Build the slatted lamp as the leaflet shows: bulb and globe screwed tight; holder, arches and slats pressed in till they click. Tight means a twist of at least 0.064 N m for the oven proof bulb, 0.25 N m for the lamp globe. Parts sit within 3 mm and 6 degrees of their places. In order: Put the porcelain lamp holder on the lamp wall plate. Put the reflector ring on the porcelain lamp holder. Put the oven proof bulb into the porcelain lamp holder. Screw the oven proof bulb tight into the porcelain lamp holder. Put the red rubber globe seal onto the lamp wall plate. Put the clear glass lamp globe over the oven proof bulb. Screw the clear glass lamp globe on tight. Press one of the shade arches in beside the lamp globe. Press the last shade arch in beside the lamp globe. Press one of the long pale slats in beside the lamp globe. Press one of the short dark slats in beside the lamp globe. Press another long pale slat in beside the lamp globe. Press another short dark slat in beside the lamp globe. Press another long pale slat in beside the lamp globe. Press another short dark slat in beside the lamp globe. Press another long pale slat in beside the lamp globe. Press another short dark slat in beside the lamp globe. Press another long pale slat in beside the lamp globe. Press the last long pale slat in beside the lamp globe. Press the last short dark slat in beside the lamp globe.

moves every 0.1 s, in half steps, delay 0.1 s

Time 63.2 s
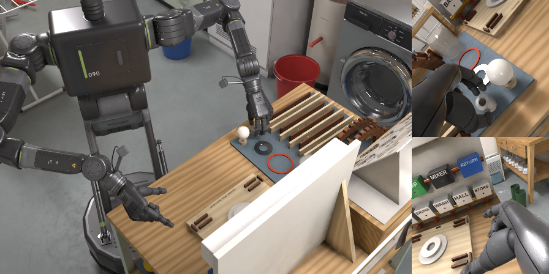C547 R467772441580558518522500402072t515488623i515605624m506544574r490540566l478539560e346736471 L538800545500600500461500592037t515480624i524428625m506428625r490460566l479461559e512740644

Lt500497500i500505500m500505500
Lt500496500i500505500m500505500
Li500505500m500505500
Lt500496500i500505500m500505500
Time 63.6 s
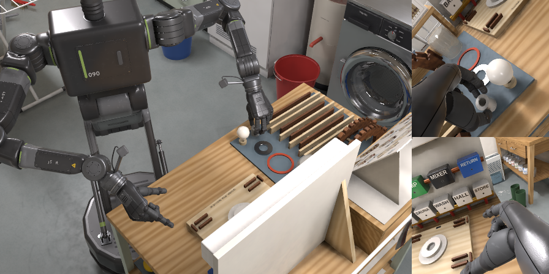C547 R467772441580558518522500402072t515488623i515605624m506544574r490540566l478539560e346736471 L538800545500600500461500592027t515476624i524434625m506434625r490460566l479461559e512740644

Lt500501500i500506500m500499500
L499486498t500497499i499502499m500502499
L499460498t501489497i499504498m500506497r500500498l500499499
L499428491t502483496i499505498m500508497r500500497l500500497e507482500
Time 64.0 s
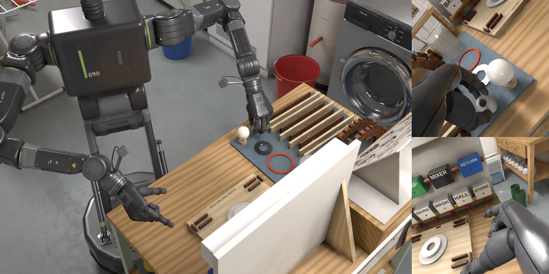C547 R467772441580558518522500402072t515488623i515605624m506544574r490540566l478539560e346736471 L538799545500600500461500592025t515476624i524438626m506435626r490460566l479461559e512739644

L496404477t501485497i499506498r500500497e522482487
L489404451t501485497i499507498r500500497l501500497e547486465
L482430420t501484496i498508498m500508497r500500497e577484433
L480462396t501485496i498507498r500500497l501499498e595476409
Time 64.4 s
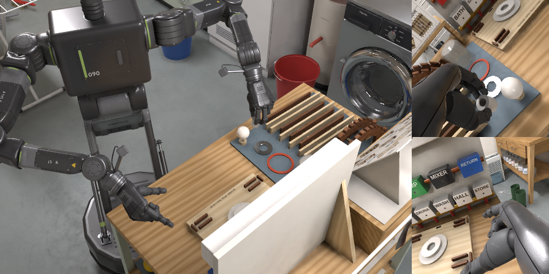C547 R467772441580558518522500402072t515488623i515605624m506544574r490540566l478539560e346736471 L537784541500600500461500592022t515474624i524438625m506436625r490460563l479461556e516736641

L480486384t501487497m500507498r500500497l500500498e598468390
L480496377l500500498e592458377
L481500379t501485496m499508497r500499497l500500498
L478498378t501483495i499508497m499509496l500499498
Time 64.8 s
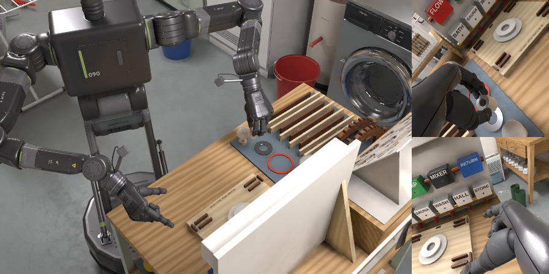C547 R467772441580558518522500402072t515488623i515605624m506544574r490540566l478539560e346736471 L534779520500600500461500592022t515474624i523438625m506436625r490460559l479461554e535730621

L475494380t501481494i499509497m500510496
L472492379r499499499l500499499
L474490378l500499499
L478492378r500499499
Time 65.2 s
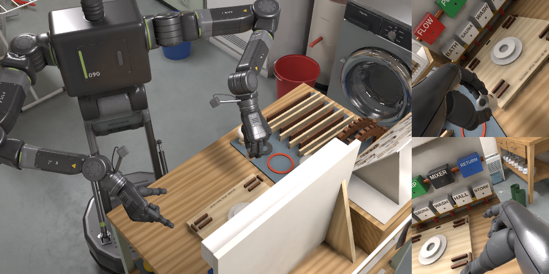C547 R467772441580558518522500402072t515488623i515605624m506544574r490540566l478539560e346736471 L530779496500600500461499592021t515473624i524438625m506437625r490459557l479459552e545717592

L480494381
L482498385
L480496384m499510496r499499499l500499500
L482508392
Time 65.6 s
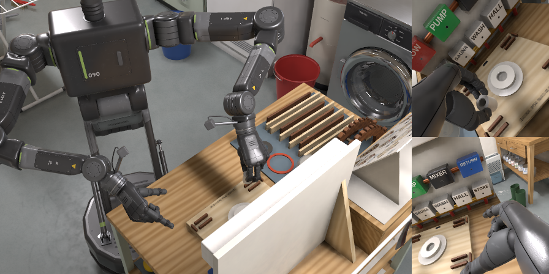C547 R467772440580558518522500402072t515488623i515605624m506544574r490540566l478539560e346736471 L526778472500600501461499592021t515473624i524438625m507436625r490458556l478459551e545710566

L486534415
L494552448e479514441
L499548479
L501532497
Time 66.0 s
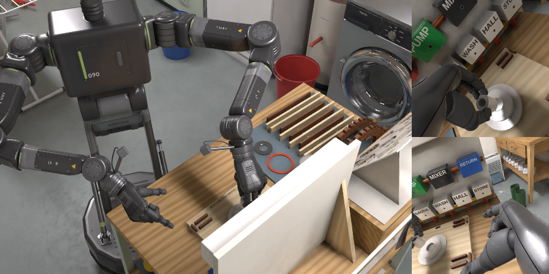C547 R467772440580558518522500402072t515488623i515605624m506544574r490540566l478539560e346736471 L523784454499600501461499592021t515473624i524438625m506436625r489457556l478458551e539710548

L500518504t500484496i499508498m500509497r500499500
L498510504t500488497i499506498m500507497
hold
Lt500487497
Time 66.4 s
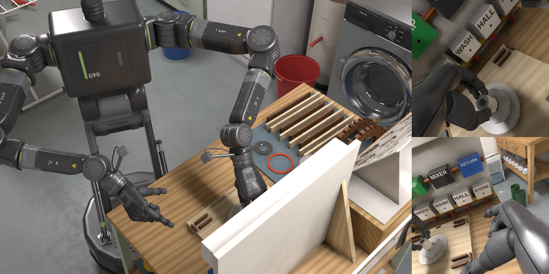C547 R467772441580558518522500402072t515488623i515605624m506544574r490540566l478539560e346737471 L524790454500600500461500592022t515474624i524438625m506436625r490457556l478458551e539712546

hold
hold
hold
hold
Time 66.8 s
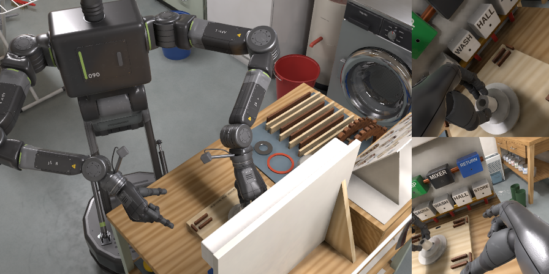C547 R467772441580558518522500402072t515488623i515605624m506544574r490540566l478539560e346737471 L524790454500600500461500592022t515474624i524438625m506437625r490457556l478458551e539713546

L498496504
hold
L498496504
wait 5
L499500498502500496500
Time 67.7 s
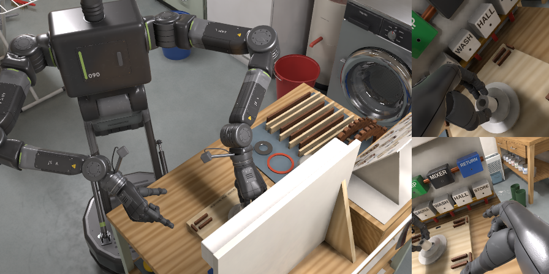C547 R467772441580558518522500402072t515488623i515605624m506544574r490540566l478539560e346737471 L524790454500600500461500592022t515474624i524438625m506437625r490457556l478458551e539712547

L500504496502500492500
L499508494501500490500
L500510496502500492500
L499510498501500495500
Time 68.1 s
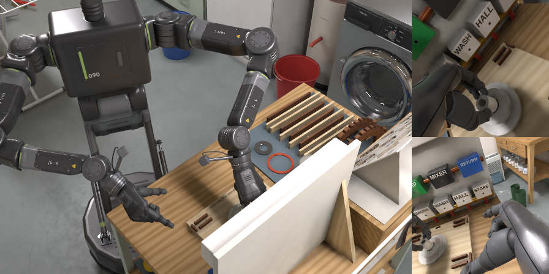C547 R467772441580558518522500402072t515488623i515605624m506544574r490540566l478539560e346737471 L524791453504600501461501592022t515474624i524438625m506437625r490457556l478458551e538713545

L498510501
L497510502
L497508502
L497508502
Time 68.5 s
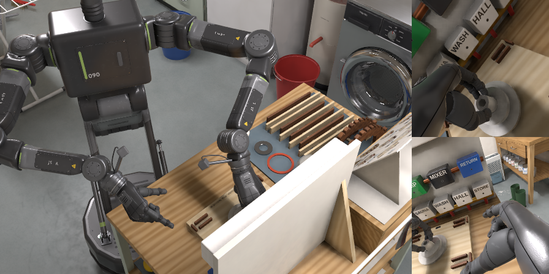C547 R467772441580558518522500402072t515488623i515605624m506544574r490540566l478539560e346737471 L524794453506600502461501592022t515474624i524438625m506437625r490457556l478458551e537714543

L497508502
L497510502
L497510502
L497512502t501484496
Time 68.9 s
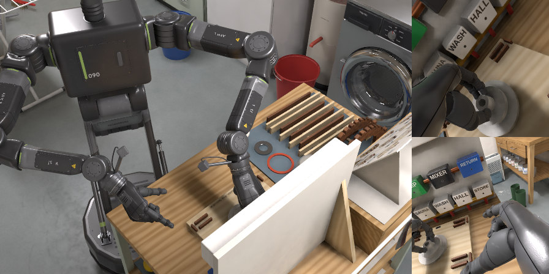C547 R467772441580558518522500402072t515488623i515605624m506544574r490540566l478539560e346737471 L524795453506600501461501592022t515474624i524438625m506437625r490457556l478458551e537715543

L497512502t502483495i499506498m500509497
L498498501500500500500t502481495i499507498
hold
Lm500510496
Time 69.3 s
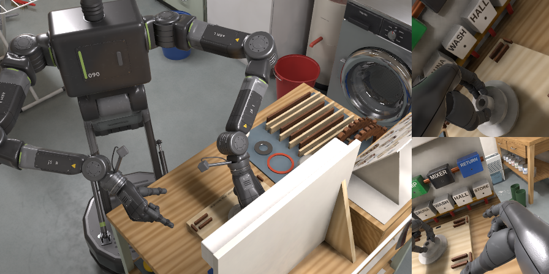C547 R467772441580558518522500402072t515488623i515605624m506544574r490540566l478539560e346737471 L524796453506600501461501592021t515474624i524438625m506436625r490457556l478458551e537715543

hold
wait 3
L490498511502500499500
L482498517
L477500523
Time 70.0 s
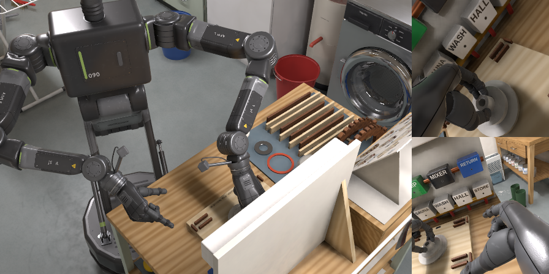C547 R467772441580558518522500402072t515488623i515605624m506544574r490540566l478539560e346737471 L524796453507600501461501592021t515473624i524438625m506436625r490457556l478458551e537715543

L471500526t502484495i498511497m499514495
L471500529
L472500528
L476500526
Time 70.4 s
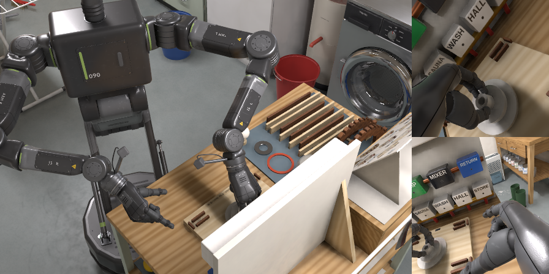C547 R467772440580558518522500402072t515488623i515605624m506544574r490540566l478539560e346737471 L521795456507600501461502592021t515471624i525436626m505434626r490457556l478458551e538715545

L480500521
L488500512
L496500505501500502500
hold
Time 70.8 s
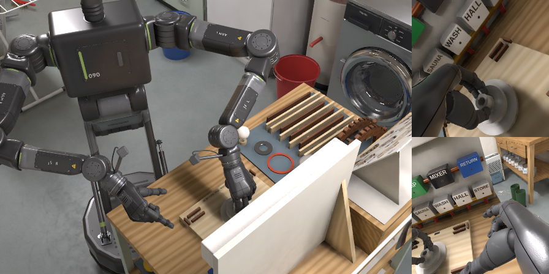C547 R467772441580558518522500402072t515488623i515605624m506544574r490540566l478539560e346737471 L518795459507600501461502592021t515471624i525437626m505434626r490457556l478458551e539716546

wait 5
L498498504t502485496i498510497m500511496
Lt501493498i499504499m500505498
L497496502t500501500i500499500m500499500
L497492502
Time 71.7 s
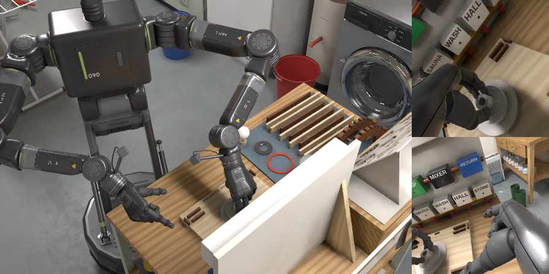C547 R467772441580558518522500402072t515488623i515605624m506544574r490540566l478539560e346737471 L518795459506600501461501592022t515472624i525437626m505435626r490457556l478458551e539716546

L497478502t500501500i500498500m500499500
L498462501t500502500i500498500m500499500
L498452501t500504500i500497500m500497500e501474509
L499454503t500509500i500490499m500491499r500502503l501502503
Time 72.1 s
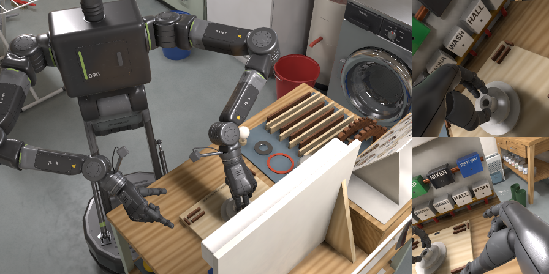C547 R467772441580558518522500402072t515488623i515605624m506544574r490540566l478539560e346737471 L518791459506600502461501592026t515474624i525434626m505432626r490457556l478458551e539714547

L499470503t500512500i499486499m501488499r500501503l501503504
Li499489500r500502506l500501503
L498496501r500501504l500501502
Lr500500502l500500502
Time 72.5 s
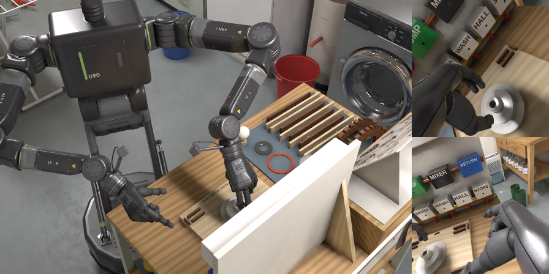C547 R467772441580558518522500402072t515488623i515605624m506544574r490540566l478539560e346737470 L519786459506600502461501592051t514486624i524420625m506420625r490459561l478460555e539711548

Lt501500500r500500502
Lt501501500i500499500m500501500
Lt500506501i498493501m499510497
Lt500515501i495484500m499529479r500500501l501500501
Lt500521500i494480499m500534460r500500502
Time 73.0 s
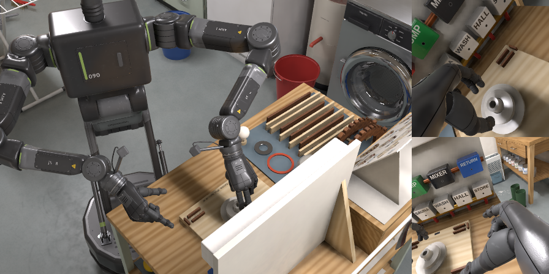C547 R467772441580558518522500402072t515488623i515605624m506544574r490540566l478539560e346737470 L519786459506600502461501592055t515491625i523415626m505427623r490459563l478460556e539711548

Lt500518498i494484498m501521461l500500502
Li496491498m501508476r500500502l500500502
Lt500504499m501501489
Lm500501494
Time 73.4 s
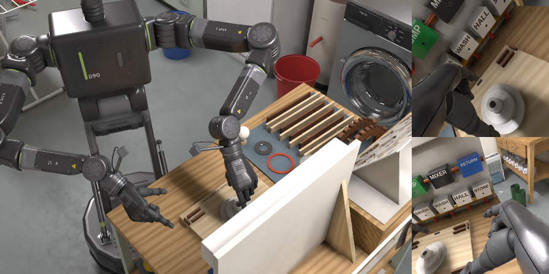C547 R467772441580558518522500402072t515488623i515605624m506544574r490540566l478539560e346737470 L519786459506600502461501592070t515511623i516395624m506456580r490459566l478460559e539711548

Lm500500496l501501501
L500498507500502500500t500492501i499509501r500501500
L507500528500506500500t500489501i499514501
L519504556501508502500t500488501i500516501
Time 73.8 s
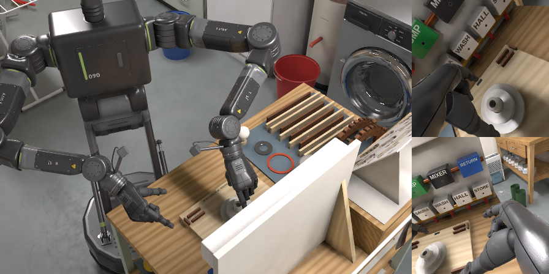C547 R467772441580558518522500402072t515488623i515605624m506544574r490540566l478539560e346737470 L519786460506600502461501592064t515507624i515401625m506457575r490460566l479461560e539711549

L529510583499512503500t500488500i500514500
L533512599499516503500t500488500i500507500
L536510607499518503500t500489500i500506500e522518622
L536506607499516503500t500495500i500504500e511518631
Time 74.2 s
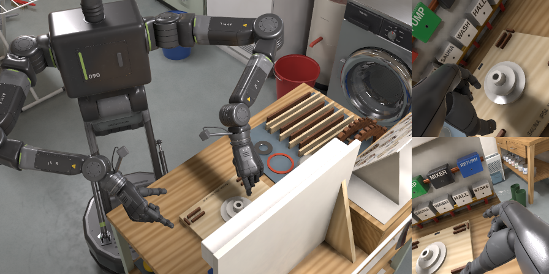C547 R467772441580558518522500402072t515488623i515605624m506544574r490540566l478539560e346737470 L525789476505600501470501595041t515492624i515416625m506457574r490460566l479461560e545714565

L536504607500516504500t500496500e503526633
L536508607500516504500t500496500i500506500m500500499l500500499
L536506604499518503500t500501500i500501500m500500499l500499500
L534508601499518503500t500499500i500499500m500499500
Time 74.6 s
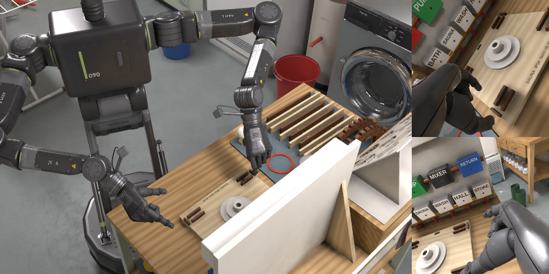C547 R467772441580558518522500402072t515488623i515605624m506544574r490540566l478539560e346737471 L532790497503600500481501598032t515486624i515422625m506457574r490460566l479461559e546719591

L534508601501518502500t500501500m500500501
L534510601502516503500t500499500
L533512602502516503500
L529520592499516503500
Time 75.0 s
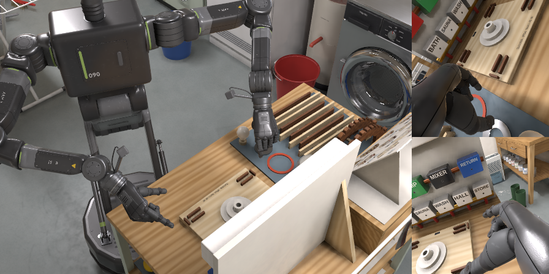C547 R467772441580558518522500402072t515488623i515605624m506544574r490540566l478539560e346737471 L539792516501600500492500600034t515487624i515420625m506456575r490460566l479460560e539724614

L522532564l500501500
L513538534500506500500
L504526511
hold
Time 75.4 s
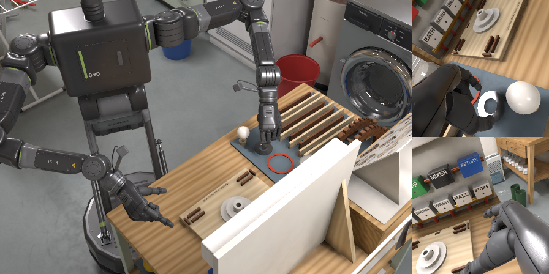C547 R467772441580558518522500402072t515488623i515605624m506544574r490540566l478539560e346737471 L543799528500600499498501600033t515486625i515420625m506456575r490460566l478461560e533725625

hold
hold
hold
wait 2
L498498497
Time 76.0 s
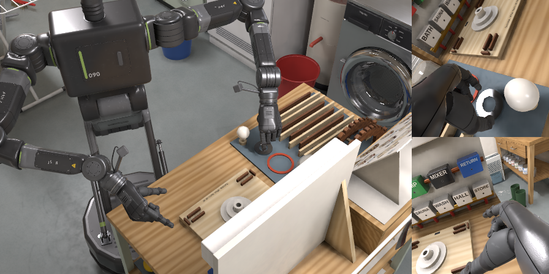C547 R467772441580558518522500402072t515488623i515605624m506544574r490540566l478539560e346737471 L543799528500600499498500600033t515486625i515420625m506456575r490460566l478461560e533725625

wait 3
L497498499
hold
L497500499
L499508498
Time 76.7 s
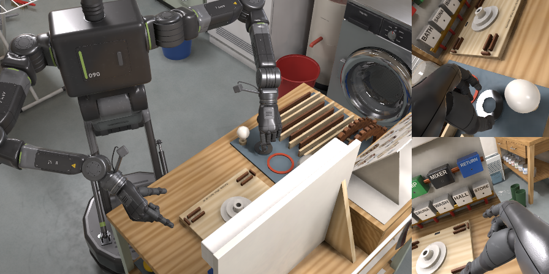C547 R467772441580558518522500402072t515488623i515605624m506544574r490540566l478539560e346737471 L543799527500600499498501600033t515486625i515420625m506456575r490460566l478461560e533725624

L500516500
L500522500
L499522498
L499514498
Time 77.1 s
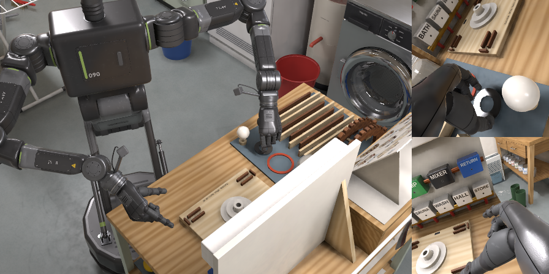C547 R467772441580558518522500402072t515488623i515605624m506544574r490540566l478539560e346737471 L544803527500600499498501600033t515486625i515420625m506456575r490460566l478461560e534725623

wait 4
Lt500498500i500502500
L497500499t500492500i500508500
Li500509500
Lt500489499i501509499m500500498r500499499l501499499
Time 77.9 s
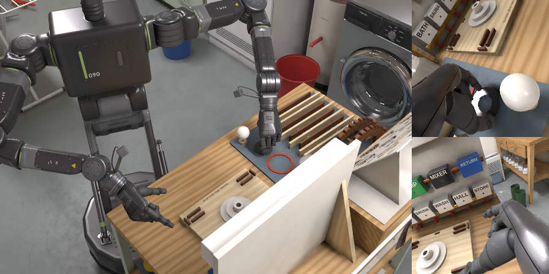C547 R467772441580558518522500402072t515488623i515605624m506544574r490540566l478539560e346737471 L544804527500600500498500600031t515485625i515422625m506456575r490460566l478461560e535725622

Lt502480496i503519496m500500497r500500497l501500497
Lt503471492i504528492m500500497l501500497
Lm500500497r500500497l501500497
Lm500500497r500500497l501500497
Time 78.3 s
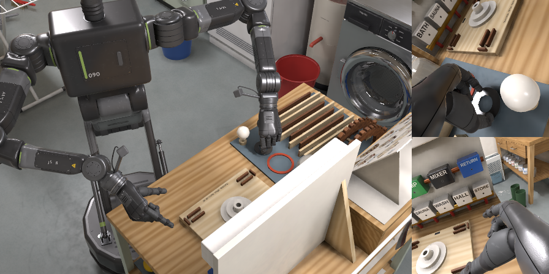C547 R467772441580558518522500402072t515488623i515605624m506544574r490540566l478539560e346737471 L544804527500600500498500600027t515482625i516424625m506456572r490460564l479461557e535725622

Lm500500497r500500497
Lm500500497r500500497l500500498
L497502499503502501500
Lm500500497r500499497l500499498
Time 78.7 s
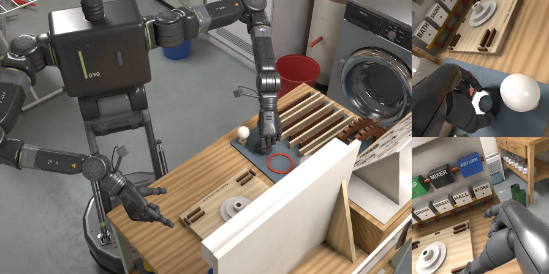C547 R467772441580558518522500402072t515488623i515605624m506544574r490540566l478539560e346737471 L544804527500600499498501600027t515482625i516424625m506456568r490460560l479461554e535725622

hold
L498500501500500500500m500500497l500499498
hold
Lm500499498r500499499l500499499
